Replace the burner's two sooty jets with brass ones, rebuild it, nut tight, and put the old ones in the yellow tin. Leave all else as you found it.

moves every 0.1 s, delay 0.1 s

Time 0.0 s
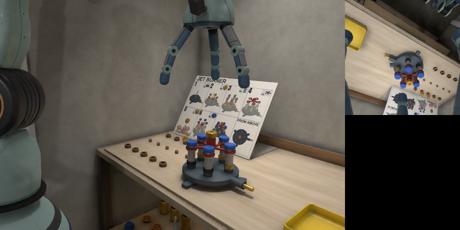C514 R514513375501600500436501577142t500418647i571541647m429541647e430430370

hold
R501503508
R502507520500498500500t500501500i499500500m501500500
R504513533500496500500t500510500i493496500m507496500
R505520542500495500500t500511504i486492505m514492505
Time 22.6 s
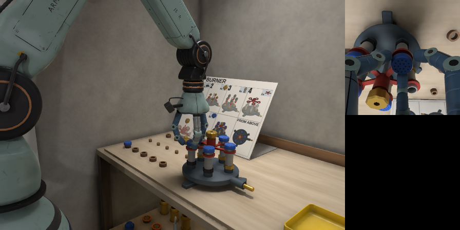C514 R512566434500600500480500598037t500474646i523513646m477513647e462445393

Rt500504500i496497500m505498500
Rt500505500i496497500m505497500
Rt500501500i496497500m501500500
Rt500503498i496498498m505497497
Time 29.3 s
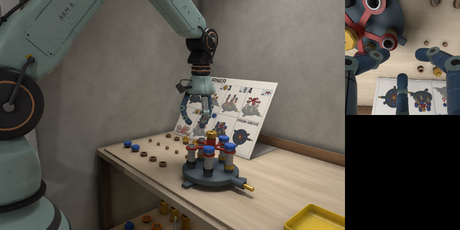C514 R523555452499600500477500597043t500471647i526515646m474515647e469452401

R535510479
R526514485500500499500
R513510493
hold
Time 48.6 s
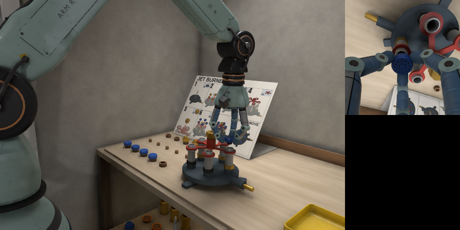C514 R537557427500600500444500583027t500478646i518511646m481511646e471449391

R467480520t500511496i488493494m513492494
R461493524i487493494
R459504525
R460513523m514491493
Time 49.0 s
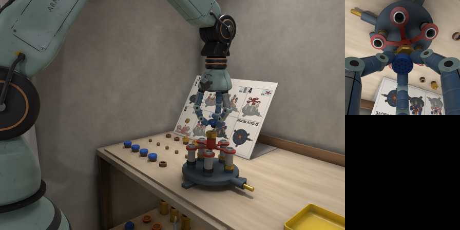C514 R523550436500600500444500583026t500479646i518511646m481511646e461444392

R462518523
R464524521
R465528520
R467531519
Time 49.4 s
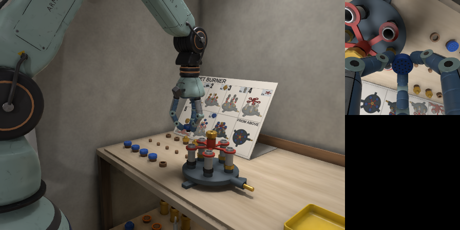C514 R506560446500600500444500583026t500479646i518511646m481511646e458444397

R470534518
R473537516
R477538513
R483535510
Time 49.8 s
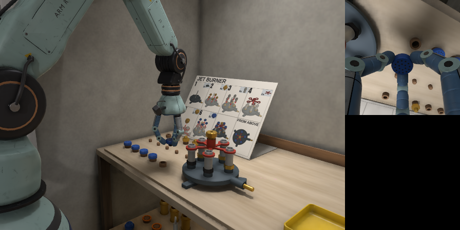C514 R493575453500600500444500583026t500479646i518511646m481511646e459450406

R489527506
R495514503
R498504501
hold
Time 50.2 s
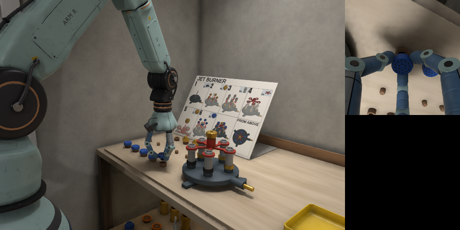C514 R489585456500600500444500583026t500479646i518511646m481511646e461454411

hold
hold
R501501500
R501503500
R501504500
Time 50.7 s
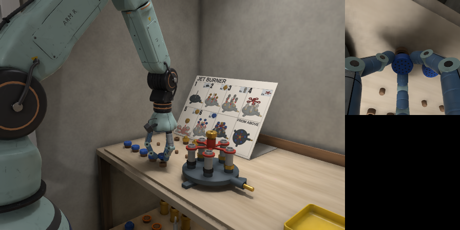C514 R489585456500600500444500583026t500479646i518511646m481511646e461454411

R501505500
R500505500
R500505500
R500505499
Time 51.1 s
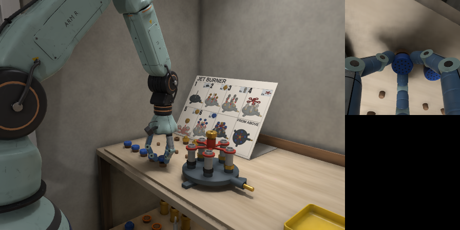C514 R489588456500600500444500583026t500479646i518511646m481511646e462455412

R500504499
R500505500
R500505500
Rt500511495i488492494m513490493
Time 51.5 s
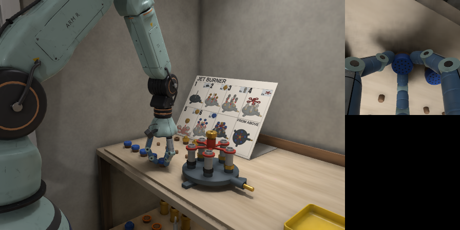C514 R489590456500600500444500583026t500479646i518511646m481511646e463456413

hold
R500501500
hold
Rt500508497i491494496m510493496
Rt500503499i497498499m503497499
R500500500t500499500i501501500m499501500
R500499500t500497500i503502500m497502500
R500498500t500495500i504502500m496502500
R500493500t500493500i506503500m494503500
R501488500500502500500t500495500m496502500
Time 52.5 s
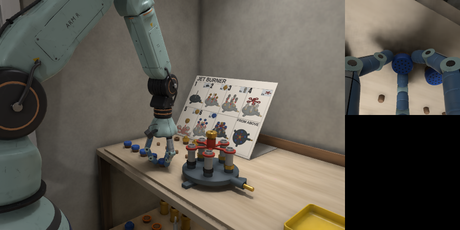C514 R489589456500600500444500583035t500474647i521513646m478513647e462455412

R504485498500511499500
R507483496500523499500
R509483495500534500500
R510483495499542500500
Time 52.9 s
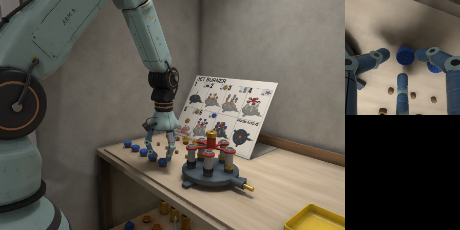C514 R491582454500600501466500594043t500471647i525515646m475515647e461452408

R511483494499546500500
R511483494500547500500
R511484493500546500500
R512484493500546500500
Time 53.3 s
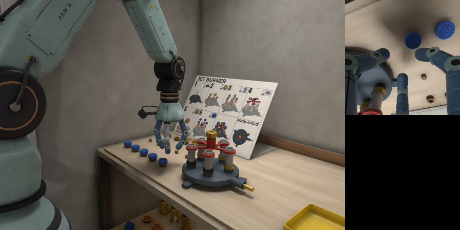C514 R496574452500600500534500594043t500471647i525515646m475515647e460449403

R512484494499546500500
R512485494499547500500
R512485493499547499500
R512485492500547499500
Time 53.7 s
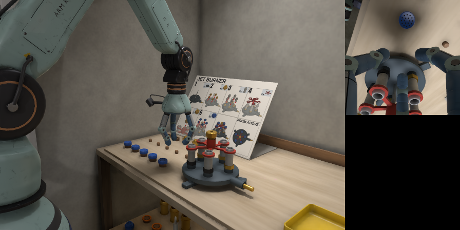C514 R501568449500600500587500549043t500471647i525515646m475515647e460446400

R512485493500546499500
R513485493499546500500
R513486493499546500500
R513486493500546500500
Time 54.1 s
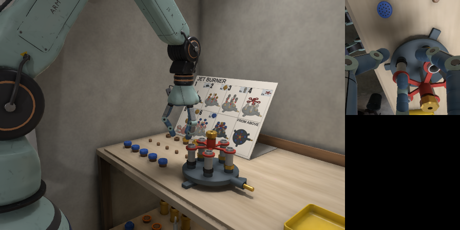C514 R507561446500600500598500481043t500471647i526515646m475515647e459445396

R514486492500547499500
R514487492499546499500
R514488492499546500500
R515489492500546500500
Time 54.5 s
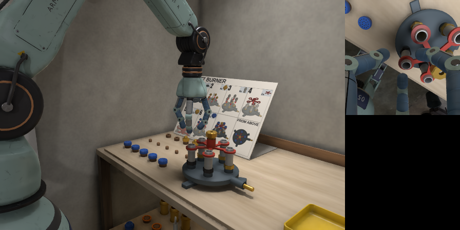C514 R513555442500600500562500422043t500471647i526515646m475515647e460444394

R516490491500546499500
R516492491499546499500
R517495490499547500500
R517499490500544500500
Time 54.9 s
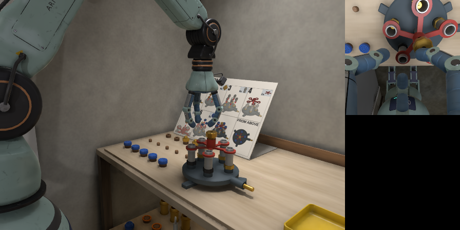C514 R520551438500600500497500400043t500471647i526515646m475515647e462444392

R515504491500536499500
R512508493499525499500
R507506496499513500500
R502502499500504500500
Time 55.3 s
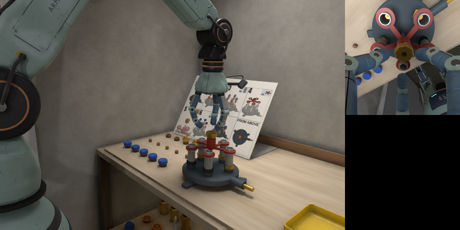C514 R526553435500600500451500413043t500471647i526515646m475515647e465446392

hold
hold
R500506500
R500512499m501499500
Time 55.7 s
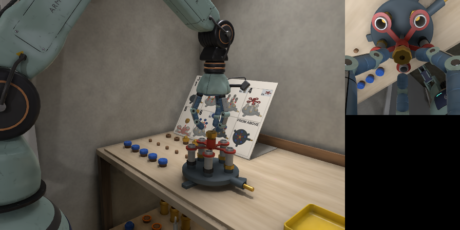C514 R526553435500600500450500414043t500471647i526515646m475515647e465446392

R500514499t500504499i495497499m506496498
R500512500t500502500i498499500m502499500
R500507500t500506499i493496498m507496498
Rt500499500i501500500m499501500
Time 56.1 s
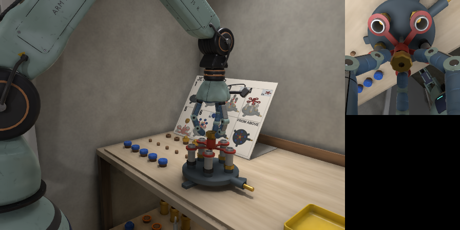C514 R526559434500600500450500414037t500473646i523513646m478513646e467448394

Rt500499501i501501501m498501501
Rt500503501i498499501m502499501
Rm503498501
Rt500506500i496498500m504498500
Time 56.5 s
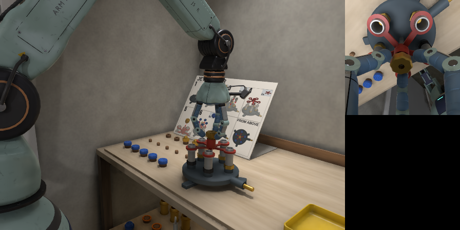C514 R526559434500600500450500414033t500475647i521512646m479512647e467448394

Rt500501500i496498500m505497500
Ri496498500m501500499
Rt500503499i499500500m502499499
Rt500509497i493496497m508495496
Rt500513494i488493493m514491493
Rt500513495i487492493m514491493
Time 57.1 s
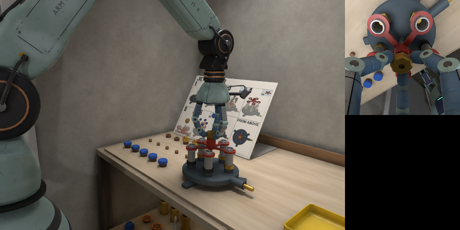C514 R526559434500600500450500414025t500479647i517510646m482511646e467448394

R500500500500499500500
R500500501500495500500
R500500501500489500500
R500500501500483500500t500511495
R500500501500479500500
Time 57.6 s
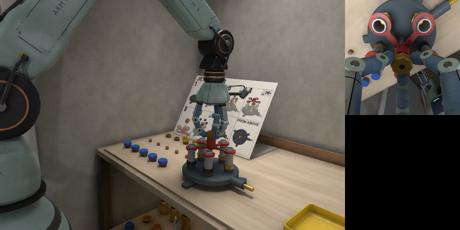C514 R526559435500600500460500408025t500479647i517511646m482511646e467448394

R500500501500474500500
R499500501500469500500t500512495i487490493m515490492
R499500501500460500500t500514494i485488491m517489491
R500500501501452501500t500515493i483487490m519488490
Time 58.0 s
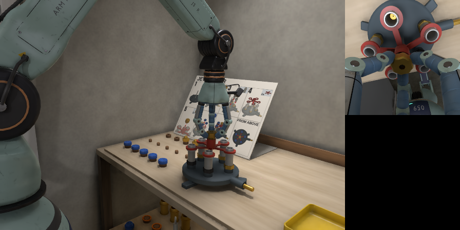C514 R526559435500600500503500400025t500479646i517511646m482511646e467448394

R500500501501447501500
R499500500500446500500m518487489
R499500500500446500500i484487490
R499500500500446501500
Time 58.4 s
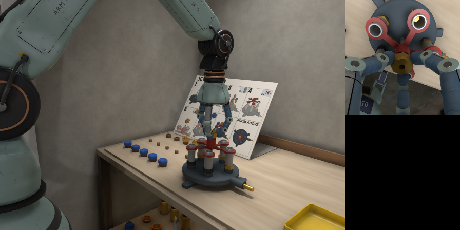C514 R526559435501600500573499432025t500479646i517511646m483511646e467448394

R499500500501446501500
R499500500501446501500
R499499500500446501500
R499500500500447500500
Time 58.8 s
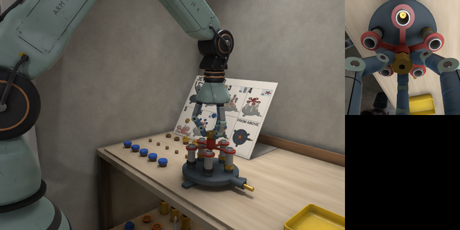C514 R526559435500600500600500507025t500479646i517511646m483511646e467448394

R499500500500446500500
R499499500500446501500
R500499500500447501500
R500500499501446501500
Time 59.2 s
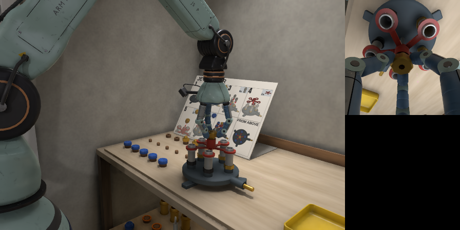C514 R526559435500600500564500577025t500479647i517511646m483511646e467448394

R500500499501446500500
R500499500500446500500
R500499500500447500500
R500500500500447501500
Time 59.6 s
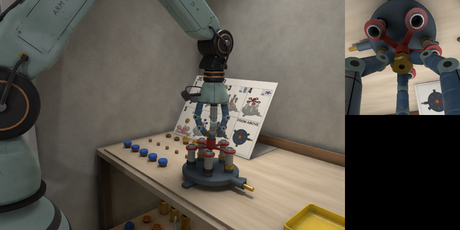C514 R526559435500600500487500599025t500479647i517510646m483510646e467448394

R500499499500446500500
R500499500500446500500
R501500500500447500500
R501499500501446501500
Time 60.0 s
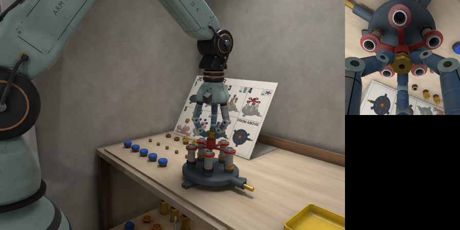C514 R526559435500600500419500559025t500479647i517510646m483510646e467448394

R501499500501446501500
R501500500500447500500t500516493i484487490m517488491
R501499500500456500500
R501499501500466500500
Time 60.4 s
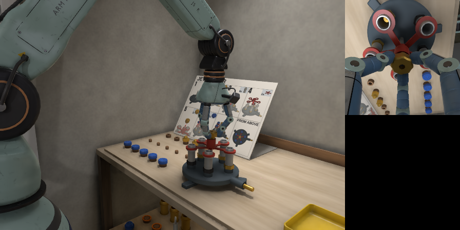C514 R526559435500600500401500484025t500479647i517510646m483511646e467448394

R500500501501481500500
hold
hold
hold
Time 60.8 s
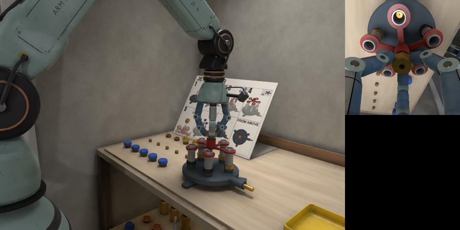C514 R526559435500600500408500461025t500479647i517510646m483511646e467448394

R501500501499513500500t500508497i491493496m509493496
R501500501499527500500t500501500i499500500m501500500
R500500501500539500500t500498500i501501500m498500500
R500500500500547499500t500496500i503502500m496501500
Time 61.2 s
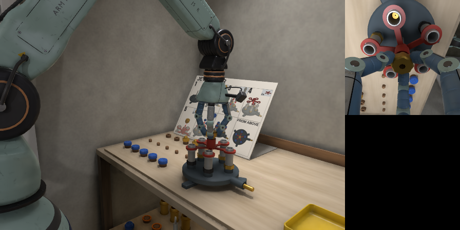C514 R526558435500600500401500486027t500478647i519511647m483513647e467448394

R500500500499551499500t500494499i504503499m494501499
R500500500500552500500i504503500m494501500
R500500500500551500500m496501500
R500500500499551500500
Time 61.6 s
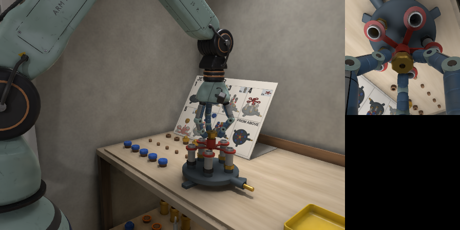C514 R526558435500600500419500559038t500472646i523514646m477514646e467448394

R500500500499551500500i501500500
R500500500500550500500
R500500500500551500500t500501501
R500500500500551500500
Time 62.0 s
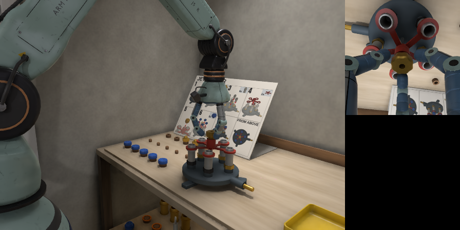C514 R526558435500600500484500599040t500472646i524514647m476514647e467448394

R500500500499551499500
R500500500499551499500
R500500500500550500500
R500500500500551500500
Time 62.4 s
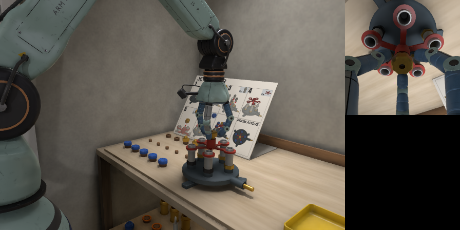C514 R526558435500600500558500582039t500473647i524514647m476514647e467448394

R500500500500551500500
R500500500500551500500
R500500500500551499500
R500500500499551499500
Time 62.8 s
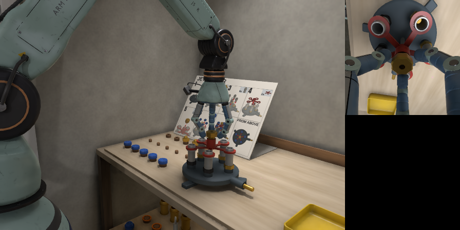C514 R526558435500600500598500518039t500473647i524514647m476514647e467448394

R500500500499551500500
R500500500500551500500
R500500500500551500500
R500500500500551499500
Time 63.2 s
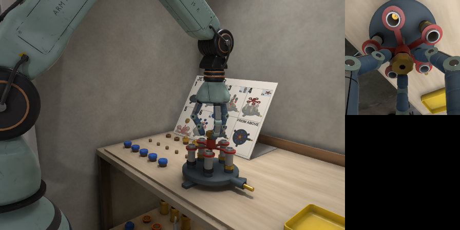C514 R526558435500600500583500444039t500473647i524514647m476514647e467448394

R500500500499550499500
R500500500499551500500
R500500500500552500500
R500500500500551499500
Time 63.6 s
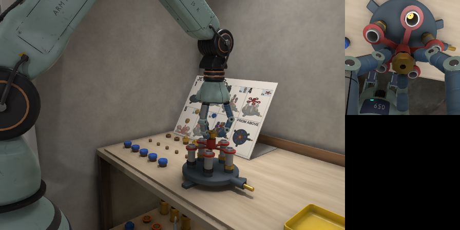C514 R526558435500600500519500402039t500473647i524514647m476514647e467448394

R500500500500550499500
R500500500500549500500t500506500i496498500m504498500
R500500500499542500500
R500500500499530500500t500506499i496498500m504498500
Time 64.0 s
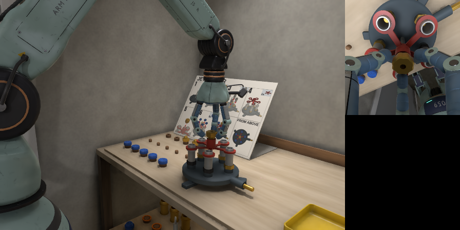C514 R526558435500600500448500414035t500476647i522513647m477513647e467448394

R500500500500506500500t500506500i496497500m504497500
R500500500500481500500t500501500i496497500m504497500
R500500500500463500500t500501500i499499500m501500500
R499500500501453500500t500507496i493495496m508496496
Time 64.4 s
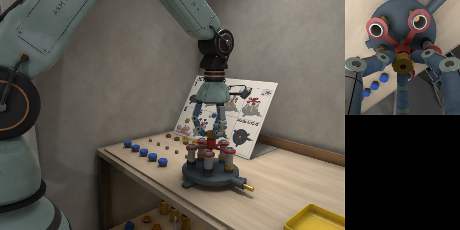C514 R526558435500600500452500412028t500479648i519512647m480511647e467448394

R500500500501450501500t500514494i486490492m515493492
R500500500500448501500t500517492i481487489m519490490
R500500500500448500500
R500499500501448500500i483487490
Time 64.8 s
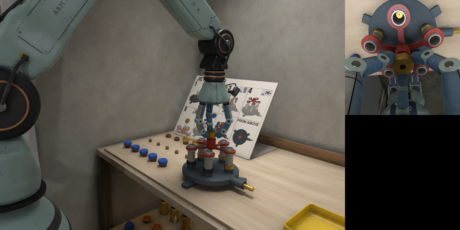C514 R526559435500600500525500403025t500481647i518512646m482511646e467448394

R500499500501448500500
R500499500500449500500
R500499500500449500500
R500499500500449501500
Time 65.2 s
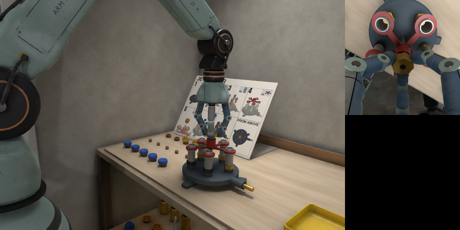C514 R526558435500600500586499448025t500481647i518512646m482511646e467448394

R501499500500449501500
R501499500501449500500
R500499500501448500500
R500499500500449500500
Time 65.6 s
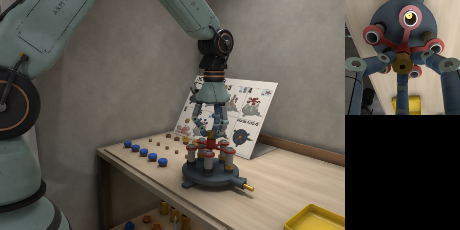C514 R526558435500600500597500523025t500480647i518512646m482511646e467447394

R500499501500449501500i484486490
R500499501500450501500
R500499500501448500500
R500499501501449500500
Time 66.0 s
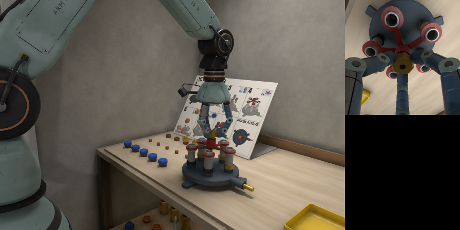C514 R526558435500600500553500584025t500480647i518511646m482511646e467447393

R500499501500449500500
R500499501500448500500
R500499500500449501500
R500499500500450501500m516490491
